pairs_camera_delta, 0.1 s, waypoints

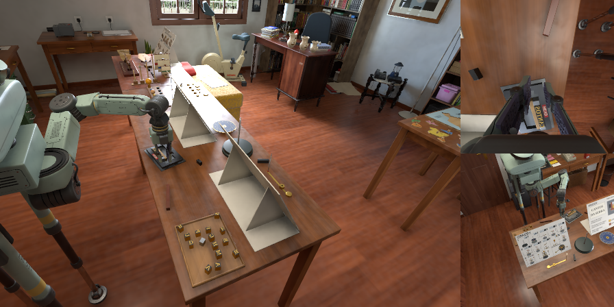R -287 17 1046, -6 79 61, -89 23 -39, 24. Base. Camera 746, 6 -80 -60

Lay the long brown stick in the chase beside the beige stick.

position x=+18 y=+45 z=-56 rotation rx=-0.9 ry=+5.4 rz=+4.2 | base forward=+0 left=+0 turn_left=+0.0
